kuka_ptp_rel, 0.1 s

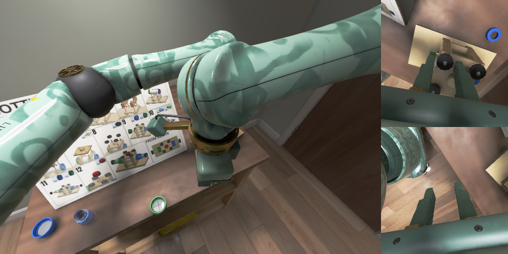R joints 127 16 -95 125 136 -94 38, 352 -20 926, 1 0 -100, 99 11 1, 31. L joints 105 -2 -85 65 126 -116 -27, 571 -46 880, 0 1 -100, 74 -67 0, 31. Torso joints 191. Base. Head 3 48. Camera 214 4 1222, 67 3 -74, 5 -100 0

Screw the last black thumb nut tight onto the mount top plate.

L: PTP_REL {A1 1.32, A2 0.05, A3 -2.20, A4 0.24, A5 0.69, A6 2.14, A7 11.28}
